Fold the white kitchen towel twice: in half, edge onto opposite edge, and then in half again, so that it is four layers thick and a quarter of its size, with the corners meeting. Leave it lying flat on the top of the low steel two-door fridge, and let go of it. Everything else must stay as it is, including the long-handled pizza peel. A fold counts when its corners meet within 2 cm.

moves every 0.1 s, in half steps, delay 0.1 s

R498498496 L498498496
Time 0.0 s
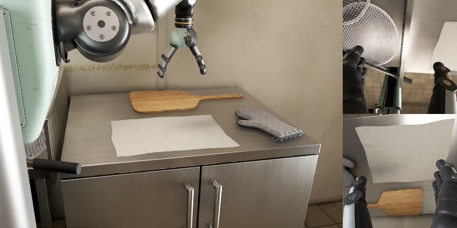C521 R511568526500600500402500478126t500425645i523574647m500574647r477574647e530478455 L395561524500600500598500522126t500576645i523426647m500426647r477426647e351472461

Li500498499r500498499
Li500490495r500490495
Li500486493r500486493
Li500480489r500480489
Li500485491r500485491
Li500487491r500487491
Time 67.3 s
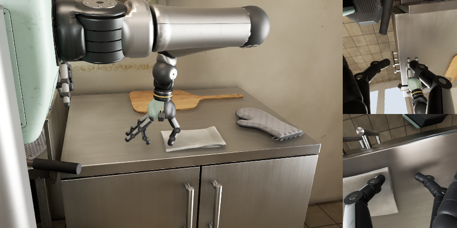C521 R493620498494600499400494498062t500459645i523603629m500539647r477603629e545522451 L432568465518597517494484599036t500528645i523398630m500474647r477397629e349480466

R502492515500534497500t500488500m500512500
R504492517500534497500t500488500m500512500
R502494515500534497500t500487500m500512500
R503494514498534496500t500487500m500511500
R503496514498534496500t500488500m500511500
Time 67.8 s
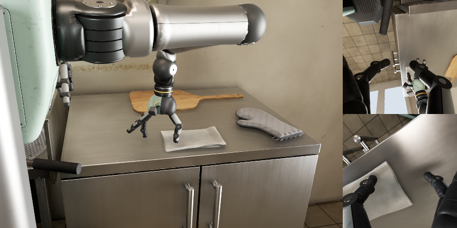C521 R494618503495600499405496531097t500443645i523603629m500557647r477603629e544521454 L432568465518597517494484599036t500528645i523398630m500474647r477397629e349480466

R501496514500534497500t500490500m500511500
R501496514501534499500t500490501m500512500
R503496514501536499500t500490500
R503498511500536497500
R502498513500534497500
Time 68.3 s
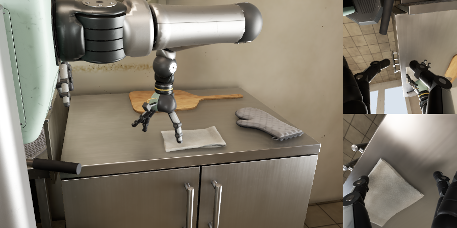C521 R495618507497600500420498560126t500426646i523603629m500574647r477603629e542521457 L432568465518597517494484599036t500528645i523398630m500474647r477397629e349480466

R502498513500534497500
R502498513499534499500
R502498513500534500500
R503498511501534499500
R503498511501534499500
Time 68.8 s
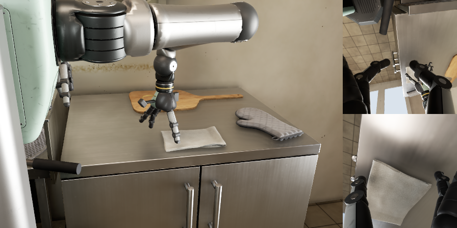C521 R496618511498600500444499583126t500424645i523603629m500574647r477603629e541521459 L432568465518597517494484599036t500528645i523398630m500474647r477397629e349480466

R503498511500534497500e491494513
R501500511500534497500e492492515
R501500511501534499500
R502498510501534499500
R502498510501534499500
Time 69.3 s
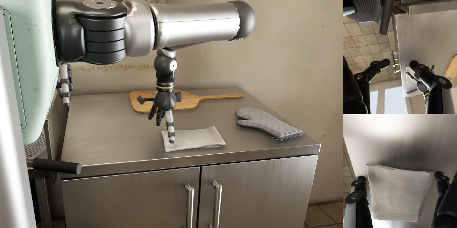C521 R497618515500600500473500596126t500424645i523603629m500574647r477603629e539520462 L432568465518597517494484599036t500528645i523398630m500474647r477397629e349480466

R500500508500528500500
R500500506500522500500
R500498503
R499496499501504499500
hold
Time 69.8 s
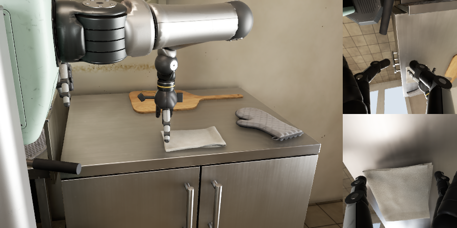C521 R498618517500600500493500600126t500424645i523603629m500574647r477603629e539520463 L432568465518597517494484599036t500528645i523398630m500474647r477397629e349480466

hold
R500498497t500495497m500504498
hold
Rm500504498
Rm500503499
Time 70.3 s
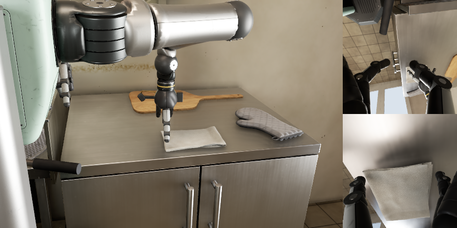C521 R498618517500600500493500600126t500421643i523603629m500577645r477603629e539520463 L432568465518597517494484599036t500528645i523398630m500474647r477397629e349481466

hold
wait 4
Rt500505502m500506497
hold
hold
Rm500503498
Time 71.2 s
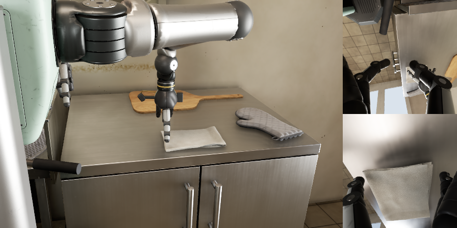C521 R498618517500600500493500600126t500423644i523603629m500584642r477603629e539520463 L432568465518597517494484599036t500528645i523398630m500474647r477397629e349481466

Rt500501501m500503498
Rm500503498
Rm500504498
Rm500503497
Rm500502498
Rm500502499
Rm500501499
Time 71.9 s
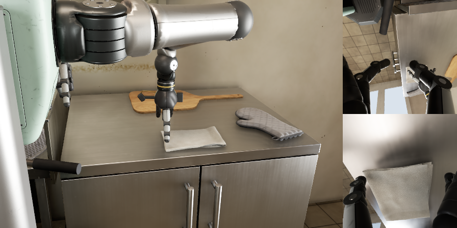C521 R498618517500600500493500600126t500424645i523603629m500591638r477603629e539520463 L432568465518597517494484599036t500528645i523398630m500474647r477397629e349481466

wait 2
R498506493500498500500
R499514486
R501522482500498500500
R501526484500498500500
R499526489
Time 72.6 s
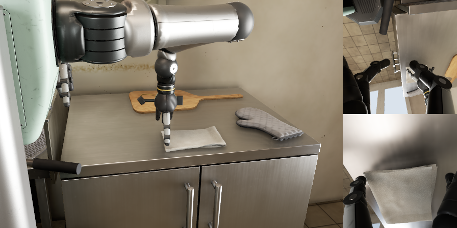C521 R498622515500600500492500600126t500424645i523603629m500590638r477603629e539522462 L432568465518597517494484599036t500528645i523398630m500474647r477397629e349481466

R500522494
R500518497
R499512499
R498512496
hold
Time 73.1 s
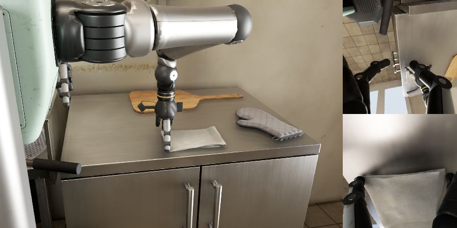C521 R498627514500600499491501600126t500421644i523603629m500590638r477603629e538523464 L432568464518597517494484598036t500528645i523398630m500474647r477397629e349480466

hold
hold
R501506496500500500500
R501506496496500499500
R498504496497500500500
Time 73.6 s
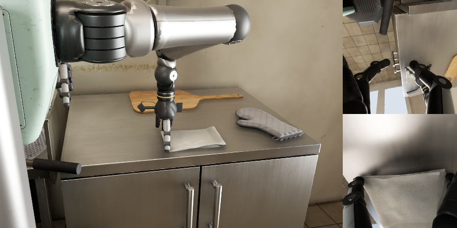C521 R498627514500600496491504600126t500421643i523603629m500591637r477603629e537523465 L432568464518597517494484599036t500528645i523398630m500474647r477397629e349481466

hold
hold
Rt500503500
Rt500499499
Rt500500499
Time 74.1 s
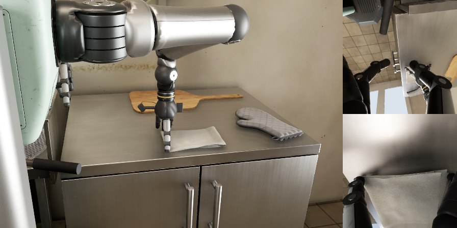C521 R498627514500600495491505600126t500422643i523603629m500592636r477603629e537523465 L432568464518597517494484599036t500528645i523398630m500474647r477397629e349481466

Rt500502500
hold
R500502497t500504501
Rt500505501
hold
R500502497499500499500t500505502
Rt500506502
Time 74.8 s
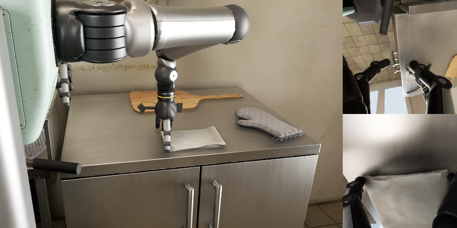C521 R498627514500600496491505600126t500424643i523603629m500592636r477603629e537523465 L432568465518597517494484599036t500528645i523398630m500474647r477397629e349481466

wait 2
Rt500505501
Rt500505501
R499500499494500500500t500505501
R499494499487500499500t500506501
R499494499489500498500t500505501
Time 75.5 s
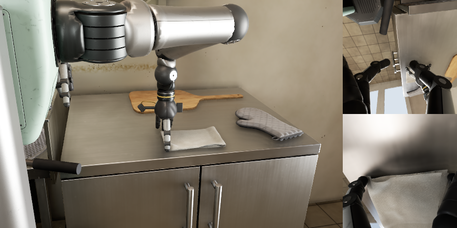C521 R498627514500600493491507599126t500430644i523603629m500593636r477603629e536523467 L432568464518597517494484598036t500528645i523398630m500474647r477397629e349481466

hold
Rm500497503
hold
Rt500498501m500503499
Rt500497502m500504497
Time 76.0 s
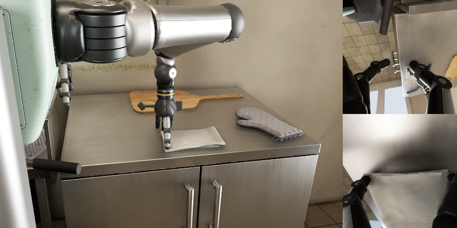C521 R498626514501600490491510599126t500433645i523603629m500594636r477603629e535523468 L432568464518597517494484598036t500528645i523398630m500474647r477397629e349481466

hold
Rt500496500m500504497
Rt500493498
Rt500491497
Rt500492497m500504496
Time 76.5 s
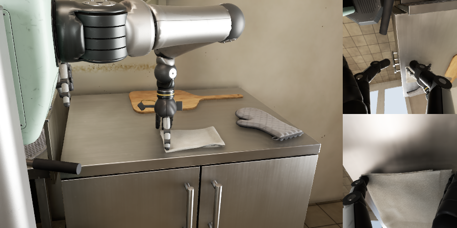C521 R498626514501599490491511599126t500427645i523603629m500599633r477603629e535523468 L432568465518597517494484599036t500528645i523398630m500474647r477397629e349481466

Rm500503497
Rm500503497
Rm500504497
hold
Rm500502498
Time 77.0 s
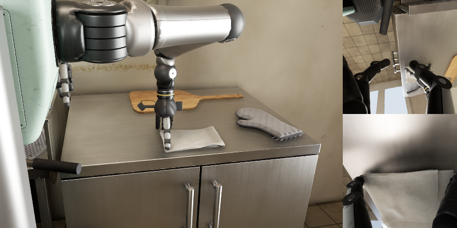C521 R498626514501599489491511599126t500420643i523603629m500601631r477603629e535523468 L432568465518597517494484599036t500528645i523398630m500474647r477397629e349480466

Rm500498501
Rm500496503
R504496493500496500500m500496503
R509496487500490500500e505494494
R516498488500482500500e505492494
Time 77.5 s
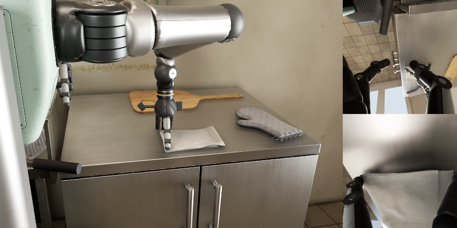C521 R499626513502599489489511599126t500420643i523603629m500598632r477603629e535522468 L432568465518597517494484599036t500528645i523398630m500474647r477397629e349480466

R520498493500476500500
R518504498501478501500
R514508499504484501500
R508506497503492500500
R503502497m500497502
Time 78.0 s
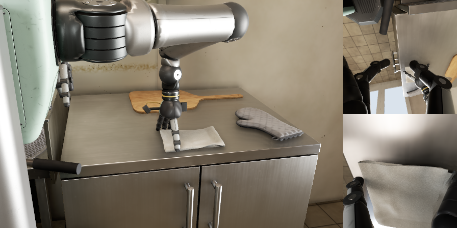C521 R503627513502600491472509596126t500420643i523603629m500599632r477603629e537522465 L432568465518597517494484599036t500528645i523398630m500474647r477397629e349480466

Rm500496504
R499500499499500499500
Rm500495504
R498494496
R498488496m500500499
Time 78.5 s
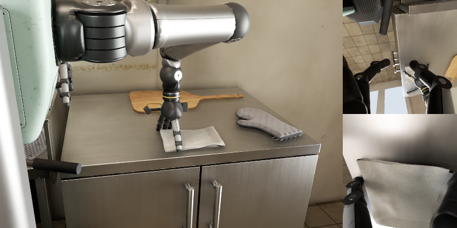C521 R503627513503600492471508595126t500420643i523603629m500598633r477603629e537522465 L432568465518597517494484599036t500528645i523398630m500474647r477397629e349480466

R499478499500502500500
R497468503503504500500m500501498
R489456509504510501500m500501500
R479452514507514501500
R477458517509514502500m500499501
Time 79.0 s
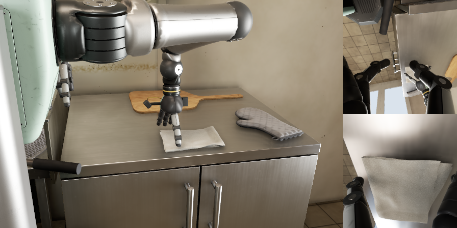C521 R502620514502600494476506597126t500420643i523603629m500599632r477603629e539520463 L432568465518597517494484599036t500528645i523398630m500474647r477397629e349480466

R480472517507512501500m500498501
R486484512m500499500
hold
hold
R498498496
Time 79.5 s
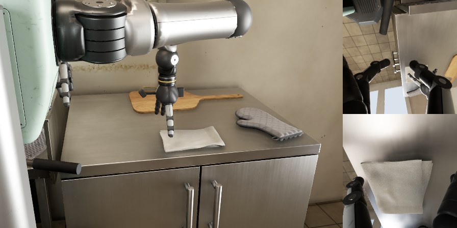C521 R499615518501600498483502599126t500420643i523603629m500597633r477603629e538519463 L432568465518597517494484599036t500528645i523398630m500474647r477397629e349480466

Rt500505502m500481511
R500498494500492500500t500509502m500472513
R502496489500482500500t500512502m500472511
R504494484500472500500t500512501m500480505
R505494483501466501500t500510500m500486501
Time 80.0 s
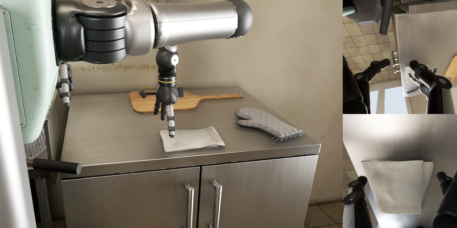C521 R499614516501600498474502597122t500430645i523603629m500570646r477603629e539519462 L432568465518597517494484599036t500528645i523398630m500474647r477397629e349480466

R506496481501464501500t500507500m500488501
R505496480500464500500t500506500m500488500
R505496480500464500500m500489500
R505496483500464500500t500505500m500488500
R506496481500462500500t500506499m500489500
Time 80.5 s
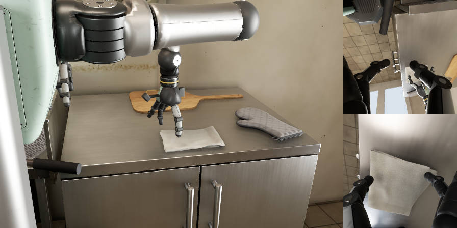C521 R501614512501600499443501582094t500439646i523603629m500551646r477603629e542520457 L432568465518597517494484599036t500528645i523398630m500474647r477397629e349480466

R505496480500462500500t500508499m500488500
R506498481500464500500t500509499m500488500
R506498481500464500500t500510500m500488500
R505498483500464500500t500510500m500489500
R503498481500464500500t500510500m500495500
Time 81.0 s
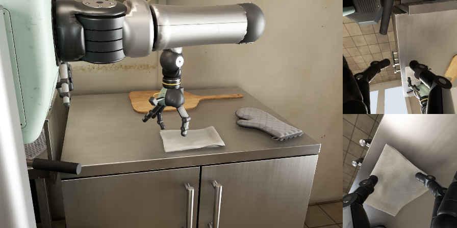C521 R503614508501600499418501557066t500450645i523603629m500534647r477603629e544521453 L432568465518597517494484599036t500528645i523398630m500474647r477397629e349480466

R505500480500464500500t500510500m500495500
R505500480500464500500t500509500
R506502481500464500500t500510500m500498500
R506502481499464499500t500511500
R506502481499464499500t500502500m500495499r500499501
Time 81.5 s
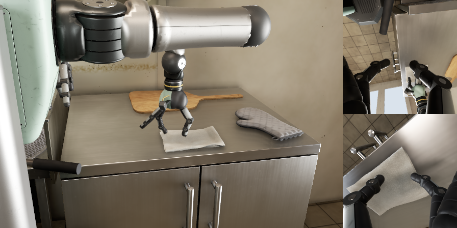C521 R505614503501600500404501526047t500463645i523603629m500528647r477603629e546523448 L432568465518597517494484599036t500528645i523398630m500474647r477397629e349480466

R506504481500464500500t500501500m500499500r500501500
R505506480500464500500t500502500m500501500
R505504480500464500500t500502500m500499500r500499500
R505504483500470500500t500506499i500499501m500494499r500498502
R504502487501476499500t500502500i500500499m500501500r500501499
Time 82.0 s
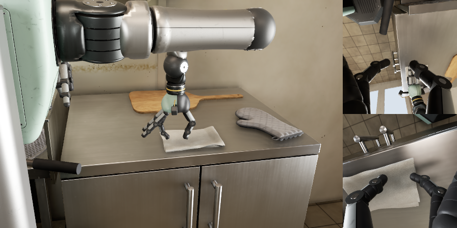C521 R507616498502600500400502493041t500468645i523603629m500526646r477601631e548524444 L432568465518597517494484599036t500528645i523398630m500474647r477397629e349480466

R501500493501484499500t500502500r500504497
R498500496500494500500r500503497
Rr500501499
Ri500502498
hold
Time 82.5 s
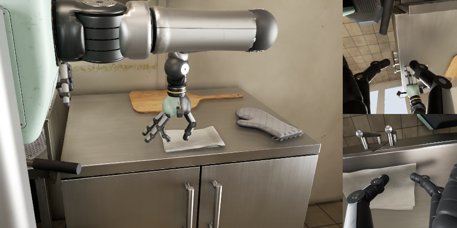C521 R507617497502600501401502483040t500470645i523598633m500528646r477603629e548524443 L432568465518597517494484599036t500528645i523398630m500474647r477397629e349480466

R499512499i500502498
R499530499
R499534499i500505496
R499530499
R500524497
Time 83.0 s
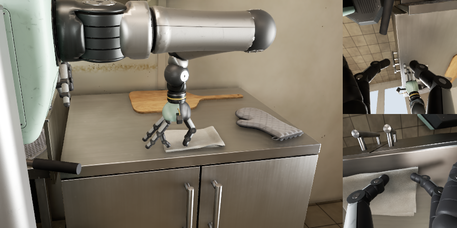C521 R507624498502600500401502483040t500470645i523599632m500528646r477602629e547524445 L432568465518597517494484599036t500528645i523398630m500474647r477397629e349480466

R498520496
R498510496i500502498
hold
R503508497m500503502
Ri500502498
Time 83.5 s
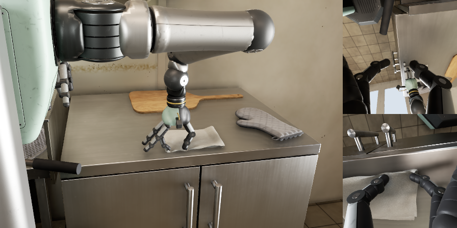C521 R507626498502600501401502483038t500470645i523601631m500526645r477602629e547525445 L432568464518597517494484598036t500528645i523398630m500474647r477397629e349480466

Rt500501500
R503508497t500504500m500498502
R506508497t500505500
R507508498m500497501
R510508498t500505500m500497501
R508508497t500504500m500497501
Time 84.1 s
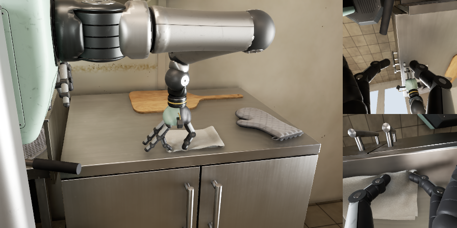C521 R508626498502600501401502483032t500474645i523601631m500524645r477602629e548525445 L432568464518597517494484599036t500528645i523398630m500474647r477397629e349480466

R508508497t500504500
R507508498t500504500m500498501
R507506498m500498502
R508506497t500503501
R508506497t500503501m500498502
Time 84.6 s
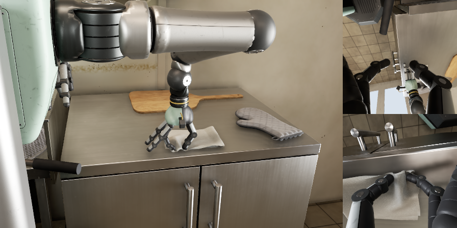C521 R509626498502600501401502483020t500481644i523601631m500518645r477602629e548525444 L432568464518597517494484599036t500528645i523398630m500474647r477397629e349480466

R507508498t500503501m500498501
R507508498t500503501m500498501
R506508497t500503501m500498501
Rt500503501
R503508497t500503501m500498502
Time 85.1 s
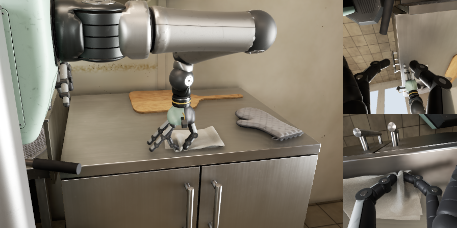C521 R511626498502600501401502483009t500487644i523601631m500513645r477602629e548525443 L432568464518597517494484598036t500528645i523398630m500474647r477397629e349480466

Rt500503501
Rt500503501i500502498m500498502
Rt500504501m500497501
R500508494t500499501m500497501
Rt500501500m500500501
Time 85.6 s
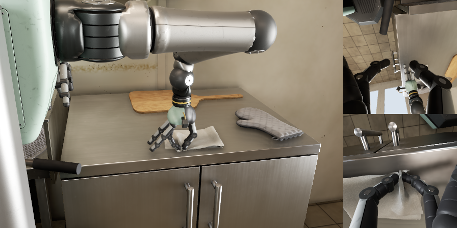C521 R511625499502600501401503483002t500490645i523600632m500510646r477602629e548525443 L432568464518597517494484598036t500528645i523398630m500474647r477397629e349480466

Rt500505498i500502498m500494498r500499501
Rt500508497i500499501m500490496r500495504
Rt500510496i500495504m500487495r500494505
R500500494i500493505r500494505
R500492494i500493505m500488495r500494505
R500482500i500493505r500494505
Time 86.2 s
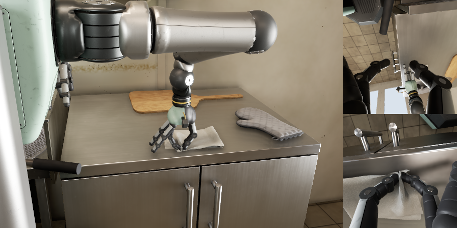C521 R511625498502600501401502483000t500491645i523593637m500509646r477596635e548525443 L432568465518597517494484599036t500528645i523398630m500474647r477397629e349480466

R499474504i500493504r500493505
R496474507i500493504
R496480513
R497488519i500494503r500497502
R497494519r500497502
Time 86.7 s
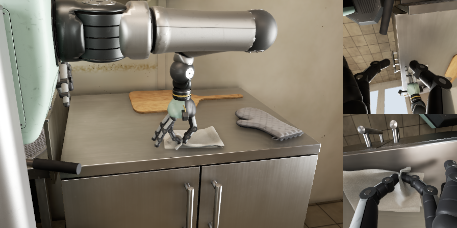C521 R511620502502600501401502484000t500491645i523584642m500509646r477589640e548524444 L432568464518597517494484598036t500528645i523398630m500474647r477397629e349480466

R495496517i500495502
R496496516i500496502
R498498509
R499498501
hold
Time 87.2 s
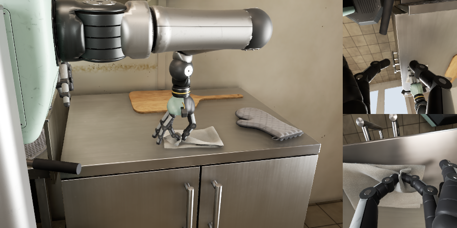C521 R511620505502600500401502483000t500491645i523578645m500509646r477586642e546524448 L432568465518597517494484599036t500528645i523398630m500474647r477397629e349480466

hold
hold
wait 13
R499508499500500503500
R499518499499500504500
R499522499499500504500
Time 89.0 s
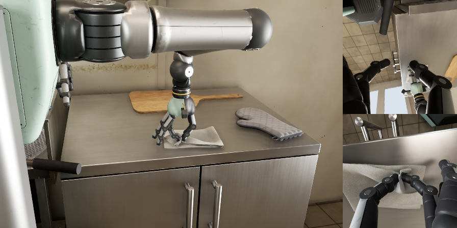C521 R511622505501600500401501484000t500491645i523578645m500509646r477586642e546524448 L432568465518597517494484599036t500528645i523398630m500474647r477397629e349480466

R499518499
R500514497500500503500
R500510497500500503500
R500506497500500503500
hold
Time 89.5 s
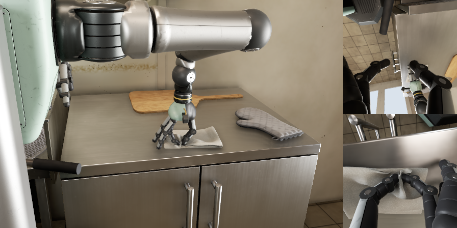C521 R511625506498600500401498483000t500491645i523578645m500509646r477586642e546524448 L432568464518597517494484598036t500528645i523398630m500474647r477397629e349480466

hold
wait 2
Rm500502500
Rm500503500
Rm500504501
Rm500505502
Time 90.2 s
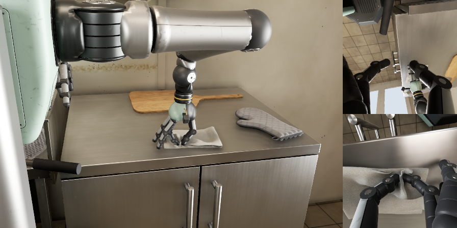C521 R511625506498600500401498483001t500493644i523578645m500512646r477586642e546525448 L432568464518597517494484599036t500528645i523398630m500474647r477397629e349480466

Rm500506502
hold
Rm500506502
hold
Rm500506502
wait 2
R496504496498500509500t500483503i500525484m500499501r500516487
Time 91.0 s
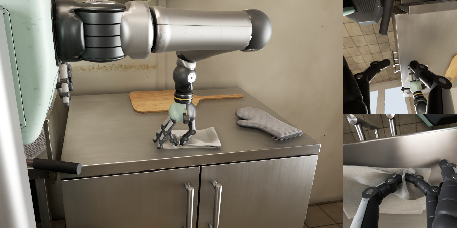C521 R511625506497600500401497483001t500497642i523578645m500516646r477586642e546525448 L432568465518597517494484599036t500528645i523398630m500474647r477397629e349480466

R493506496498500517500t500476503m500503502
R491504495499500510500t500471502i500519487m500508502r500514489
R490504493500500497500t500468501m500516502
R487504494501500493500t500467500i500502498m500520501
R487504494501500493500t500471499m500518500
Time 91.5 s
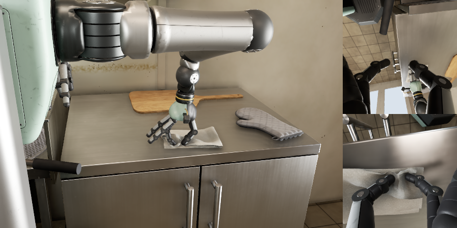C521 R508625506492600499402492483030t500475643i523601630m500522647r477603629e546525447 L432568464518597517494484598036t500528645i523398630m500474647r477397629e349480466

R490506493t500478499i500501499m500515500
R493504496t500489500m500502500
R494502495t500512501i500497502m500481497r500496503
R494502495500500500500t500525499i500494505m500467491r500494505
R491502495t500504502i500501499m500502500r500501499
